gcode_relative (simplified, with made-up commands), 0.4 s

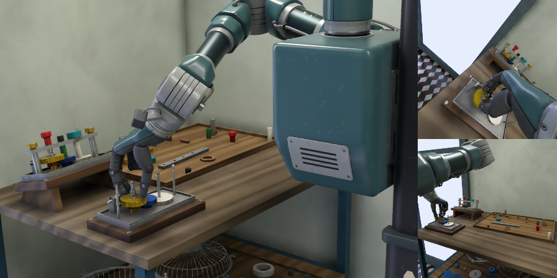R 444 98 73, 2 0 -100, 99 14 2, 25, tips 16 27 125, 24 68 125, 6 66 125, -10 41 63, -22 39 58. Camera -471 956 518, 62 -74 -27, -77 -64 -3

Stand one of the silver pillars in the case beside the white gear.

G91 G1 X0.0 Y-0.7 Z3.8 A0.0 B0.0 C0.0 S25.9
M100 (ring) 0.0 -0.1 1.6
M100 (little) -0.1 -0.3 1.3
